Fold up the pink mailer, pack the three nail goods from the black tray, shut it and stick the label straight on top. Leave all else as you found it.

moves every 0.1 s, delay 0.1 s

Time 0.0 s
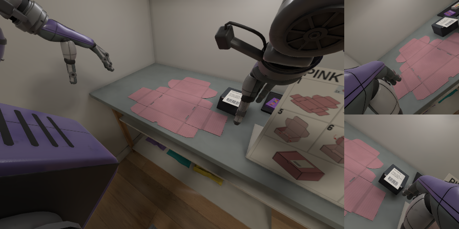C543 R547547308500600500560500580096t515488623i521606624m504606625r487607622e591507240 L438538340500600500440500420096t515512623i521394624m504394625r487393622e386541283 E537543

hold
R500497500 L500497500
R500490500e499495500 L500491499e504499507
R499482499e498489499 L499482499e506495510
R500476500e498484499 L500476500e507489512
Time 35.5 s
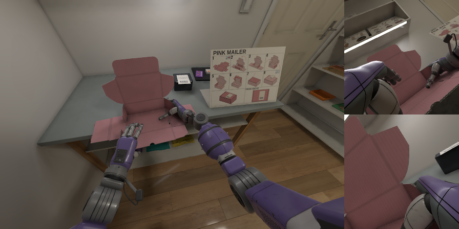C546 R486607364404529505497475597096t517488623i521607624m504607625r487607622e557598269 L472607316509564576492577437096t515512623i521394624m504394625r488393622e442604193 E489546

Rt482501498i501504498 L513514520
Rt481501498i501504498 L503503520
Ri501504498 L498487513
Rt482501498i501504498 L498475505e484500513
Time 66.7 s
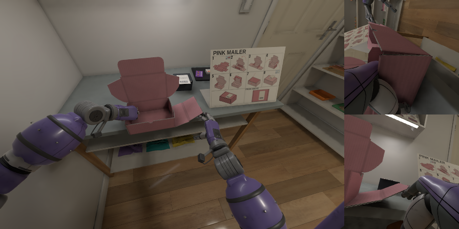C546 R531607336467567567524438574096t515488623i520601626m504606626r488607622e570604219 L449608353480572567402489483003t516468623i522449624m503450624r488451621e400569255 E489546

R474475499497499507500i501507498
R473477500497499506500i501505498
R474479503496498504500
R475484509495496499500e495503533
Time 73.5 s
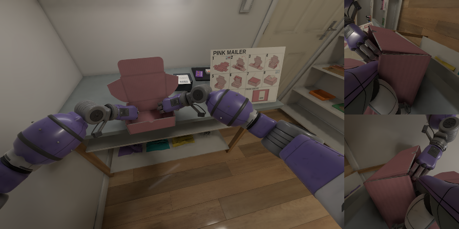C546 R496606361482578559404498473038t515524624i520578625m504574625r488572622e581570291 L448608353479572566402489482003t516469624i522450624m504451623r488453620e400569255 E489546

R502503502500502498500t500506498i501493499m500496499r500497500
R502502502500502499500t500507498i500492499m500495499r500497500
R502502503500502499500t500507499
R502501503500503499500t501507499i500493499m500496500r500498500
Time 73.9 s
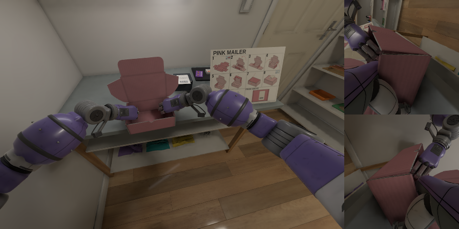C546 R497606361485579560403500475027t515529622i521573625m504569624r488569622e581570291 L448608353479572566402489482003t516469624i522450624m504451623r488453620e400569255 E489546

R502501503500503499500t501508499i500493499m500496500r500498500
R502501503500503499500t501508498i500492499m500495499r500497500
R503502503500503499500t501509497i499490498m500493498
R503502503500503499500t501511497i499489498m500493498r500498500
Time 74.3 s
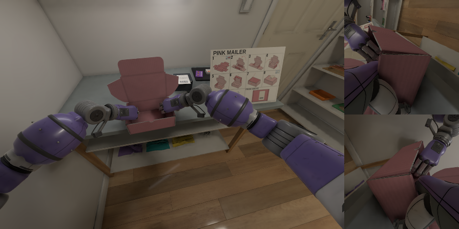C546 R498606362488579560402501479023t515532623i521571625m504568625r488566622e581570291 L448608353479572566402489482003t516469624i522450624m504451623r488453620e400569255 E489546

R503502504t501511497m500492498
R504503504500502499500t502512497i500488498r500498499
R504502504500502502500t502513496i500488497r500496499
R505502504499502504500t502514495i500487497m500491497
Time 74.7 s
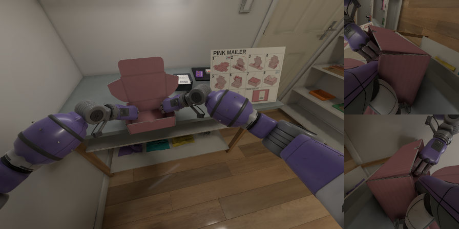C546 R498606362490579561402502481022t515533623i521571625m504568625r488565622e581570291 L449608354479572566402489482003t516469624i522450624m504451624r488453620e400569255 E489546

R505502504499501505500t502515495i499487497r500496499
R504502504499501505500i499487497m500490497r500495498
R504501504499501505500t503516494i499486497
R504501504499501504500t504519493i499485496m500488496
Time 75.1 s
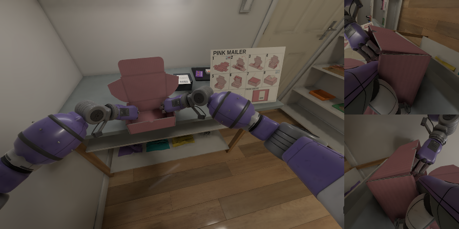C546 R498607362484579560402494482020t514534623i521570625m504568625r487565622e582571289 L449608354479572566402489482003t516469624i522450624m504451624r488453620e400569255 E489546

hold
R502501504500501501500t504520492i499487496m500489496
Rt504520493m501490497r501495499
Rt504520492i500490497m501490497
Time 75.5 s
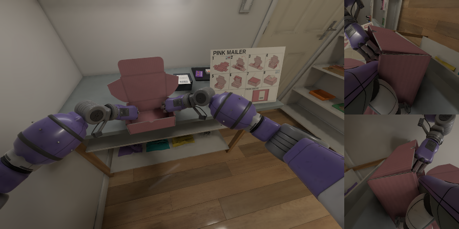C546 R499607362482578559402492482007t515539621i520560623m504561623r487563621e583571289 L448608353479572566402489482003t516469624i522450624m504451623r488453620e400569255 E489546

R499500501t503519492i500493498m500491497r501495499
Rt503521491i500491498m500490497r500494498
R499501502500500501500t502514495i500494499m500494498r500496499
R498501503502497502500t501504498i500499499m501499499r500499500
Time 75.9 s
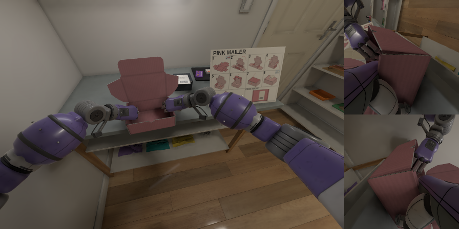C546 R499607362481578560402491481005t516540622i521559624m504560624r488562621e583571289 L448608353479572566402489482003t516469624i522450624m504451624r488453620e400569255 E489546

R498501504504494502500t500500499i500501499m501501499r500501500
R498501505504493502500
R498501505504493502500
R498504505504494502500
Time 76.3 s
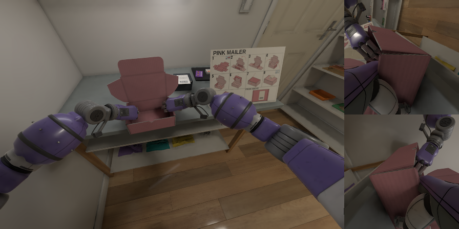C546 R498606364474574562405490472010t517536622i521560623m505561623r488563621e582572289 L449608354479572566402488482003t516469624i522450624m504451624r488453620e400569255 E489546

R499507504503496501500t499493503i500505503m499503502r500502500e498501500
R500512503t499497502i500506503r500498500
R501517503t499503500i500503501m499501501
R502521503t499498500i501500500m500501500r500501500
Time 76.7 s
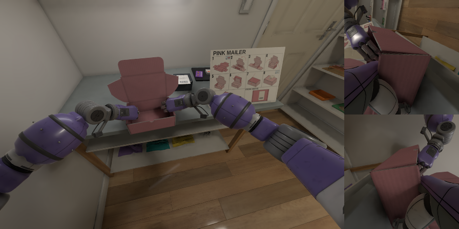C546 R498607364472573562405489470017t515532624i521565625m504563625r488562621e582572290 L449608354479572566402488482003t516469624i522450624m504451624r488453620e400570256 E489546

R502523503
R502523503i500500501
hold
hold
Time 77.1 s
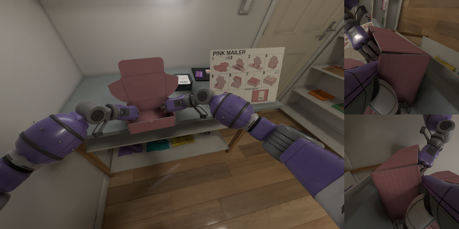C546 R497608365472575561405489471019t515530624i521564626m504564625r488564621e581572290 L449608354479572566402488482003t516469624i522450624m504451624r488453620e400570256 E489546

hold
hold
R502521503505499499500t500503500i500495499m500497500r500497500
R502520503506501496500t500504500i500494499m500496500r500496500
R501519503507504492500i500494500r500496500
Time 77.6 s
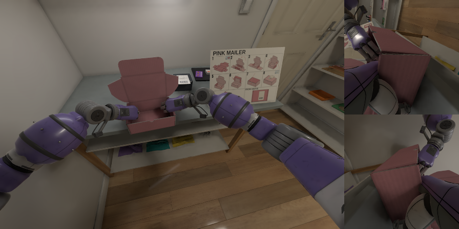C546 R498608365476575561404492472015t515532624i521560625m504562625r488562621e581571291 L448608354479572566402488482003t516469624i522450624m504451624r488453620e400570256 E489546

R500518502507505491500t500504500i500496500m500496500r500496500
R499516501507505491500t500504500i500496500m500496500r500496500
R499514501507505491500t500499500i500495500m500496500r500496500
R501513502505506491500m500496500r500496500
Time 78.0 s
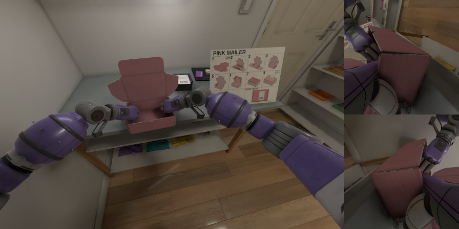C546 R497608364489574566402504479010t514532625i520557625m504558625r488558621e580571292 L448608354479572566402488482003t516469624i522450624m504451624r488453620e400570256 E489546

Ri501495500m500496500r500496500
Ri501500500m500496501r500496500
Rt501510498i501494498m500498499r500494500
Rt503523492i500487494m500495497r500495499
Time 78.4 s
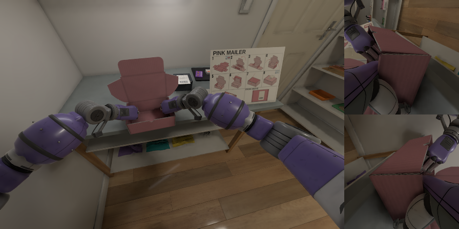C546 R497608364493572569402508482009t515531624i520555626m504555626r488554622e580571291 L448608354479572566402488482003t516469624i522450624m504451624r488453620e400570255 E489546

Rt505535484i499480490m500492494r501495498 Lt502477492i498510495m501504498r500501500
Rt505535483i499479490m500491495r501494497 L501509498t500494499i499502499m500501500
L501506499t500501500i500499500m500499500r500499500
R502513502500502497500r501495498 L501503499t501501500i501499500m500499500r500498500
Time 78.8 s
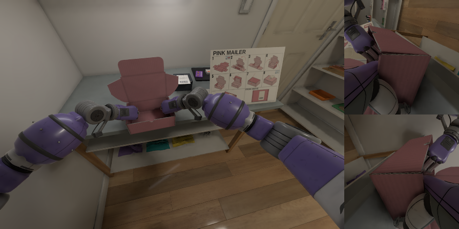C546 R497608364494572569402509482004t515535624i520553625m504554624r488553622e580571291 L449608353479572566402488482005t516470624i521449624m504450624r488452621e400569255 E489546

L500499499t501501499i501498500m500498499r500497500
L500497500t501501499i501497500m500497500r500497500
L500492499500500498500t500505500i501490501m499490501r500492500
L499485495497499492500t499510500i501483500m500483501r500487501
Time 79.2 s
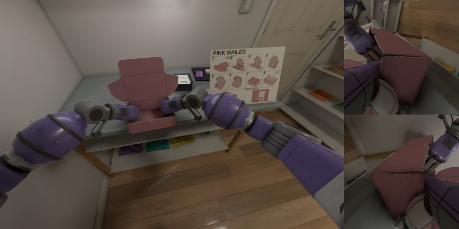C546 R497608364494572569402509482004t515535624i520553625m504554624r488553622e580571291 L449607353480573566402489483010t517472623i522446624m504448624r488449620e399569255 E489546

L499480491494497487500t499507501i499486501m500486501r500483501
L498478489492496484500t499502501m501490501r500487501
L498477488491496483500t499497501
L498477488491496483500t500496500r500497500
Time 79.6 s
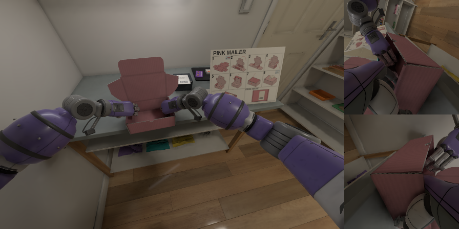C546 R497608364494572569402510482004t515535624i520553625m504554624r488553622e580571291 L449598348492581558402506479033t515479624i521431625m504432625r488432621e395566252 E489546

L497479490491496484500t500497500
L492481493491494484500e491492493
L486484497490492486500
L479487503490490487500
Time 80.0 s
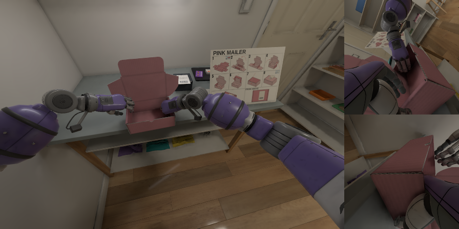C546 R497608364494572569402510482004t515535624i520553625m504554624r488553622e580571291 L447589343508588547408525469030t515476625i521431625m504431625r488430621e392563249 E489546

L474491507490488489500
L471493509490487490500
L470493509490487490500
L470493509490487490500
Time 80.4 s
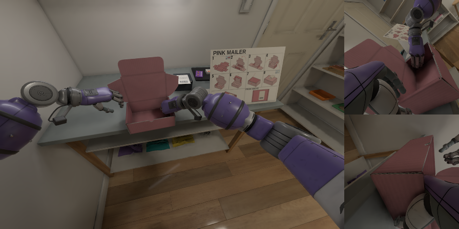C546 R497608364494572569402510482004t515535624i520553625m504554624r488553622e580571291 L436584345516592536420533449030t515476625i521431625m504431625r488430621e390560248 E489546

L470493512491487491500
L473496518492489493500
L477498527494491494500
L483501539497495497500
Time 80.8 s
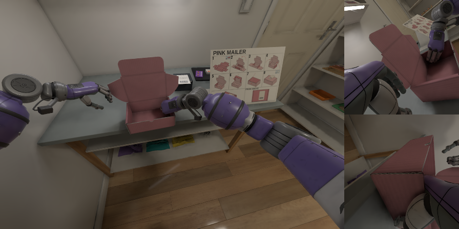C546 R497608364494572569402510482004t515535624i520553625m504554624r488553622e580571291 L424581350522594527435535432030t515476625i521431625m504431625r488430621e392558253 E489546

L494503541499498499500
L513503524499499501500
L524502502500498501500e498501497
L519502484501496501500
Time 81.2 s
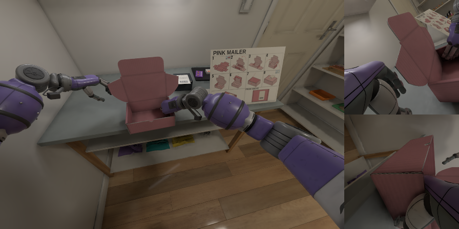C546 R497608364494572569402510482004t515535624i520553625m504554624r488553622e579571291 L425582362523594525438534429030t515476625i521431625m504431625r488430621e398557262 E489546

L513503473500494501500
L514502470500492500500
L518500472500491500500
L525497479500492499500
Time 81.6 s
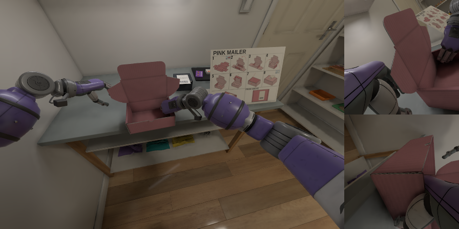C546 R497608364494572569402510482004t515535624i520553625m504554624r488553622e580571291 L432582351519594528446534423030t515476625i521431625m504431625r488430621e390558249 E489546

L530494488500492499500i500500501
L533495495500493499500
L535495501501494499500
L536497509504491498500
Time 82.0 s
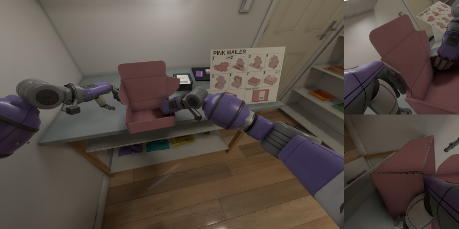C546 R497608364494572569402509482004t515535624i520553625m504553624r488553622e580571291 L444580346517594531455535418030t515476625i520431626m504431625r488430621e390559249 E489546

L535499516506488498500i501499500
L531500519506487498500
L525501522505488498500i500500499
L517503525503489499500
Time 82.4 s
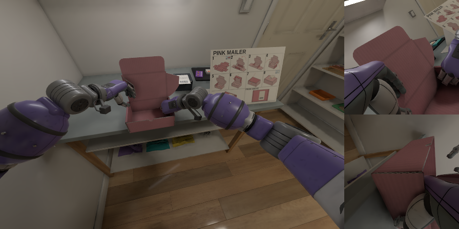C546 R497608365495572569402510483004t515535624i520553625m504553624r488552622e579571291 L457579352514590541471543415029t515476625i521431626m504432625r488430621e400568256 E489546

L512505527501490500500
L509505528501490500500m500498500
L508505524501492500500m500498500
L505503515500495500500
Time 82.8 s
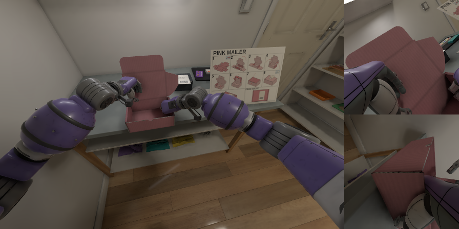C546 R497608365496572569402510483004t515535624i520553625m504553624r488552622e579571291 L462580362509589545484545412029t515476625i521431625m504432625r488431621e410572264 E489546

L501502506500498501500m500497501
Lm500496501
L497501495499503500500
L489498477497509500500m500495502
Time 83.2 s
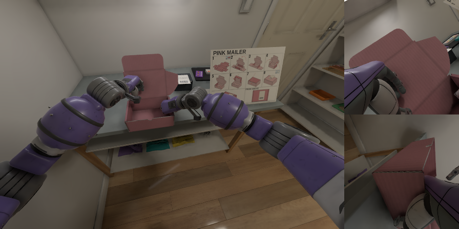C546 R497608365496572569402511484004t515535624i520553625m504553624r488552621e579571291 L463580364507589545486546412029t515476625i521431625m504432625r488430621e411572264 E489546

L478496463495515502500e458481471
L467497467493518503500
L459498480492519502500m500499500
L453498491492519502500m500500499
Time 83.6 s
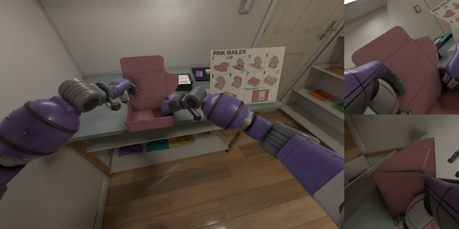C546 R497608365496572569402511484004t515535624i520553625m504553624r488552621e579571291 L453579351513592536466539414031t515476625i521431625m504428626r488430621e394562253 E489546

L456498497493516502500m500502499
L473498500496510501500m500503499
hold
hold
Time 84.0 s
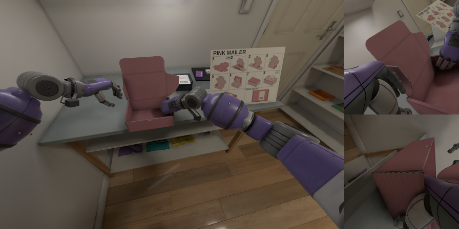C546 R497608365496572569402511484004t515535624i520553625m504553624r488552621e579571291 L439578349517595527450532420030t515476625i521431625m504430625r488430621e390556251 E489546

L499501502
hold
hold
L503506493502506502500
